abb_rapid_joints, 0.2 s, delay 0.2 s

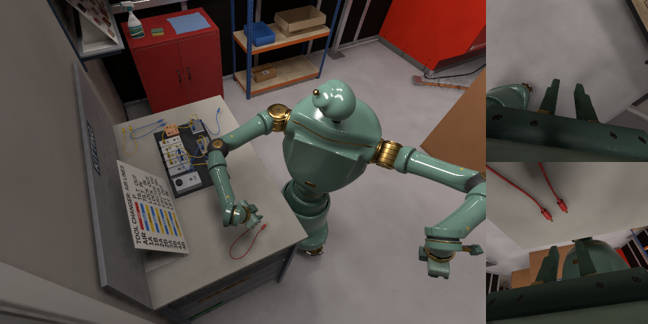R joints 96 35 -96 80 -94 118 -144, 449 -161 968, -57 27 -78, -50 -87 6, 28. L joints 148 58 -128 98 147 -137 -4, 455 448 1147, -5 39 -92, 99 11 0, 26. Torso joints 303. Base. Camera 929 4 2020, -54 -26 -80, -44 90 0
T_ROB_R: MoveAbsJ [96.4,35.5,-96.0,80.4,-94.0,118.4,-144.2], vmax, fine, tool0;
T_ROB_R: g_MoveTo 28.5;
T_ROB_L: MoveAbsJ [148.5,58.3,-128.1,97.7,147.3,-136.7,-4.1], vmax, fine, tool0;
T_ROB_L: g_MoveTo 26.0;
Set_torso [302.8];
Set_base [0.0,0.0,0.0];

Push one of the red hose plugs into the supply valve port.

T_ROB_R: MoveAbsJ [90.5,25.5,-99.9,68.8,-93.8,118.9,-161.1], vmax, fine, tool0;
T_ROB_L: MoveAbsJ [148.5,58.3,-128.1,97.8,147.5,-136.7,-4.0], vmax, fine, tool0;
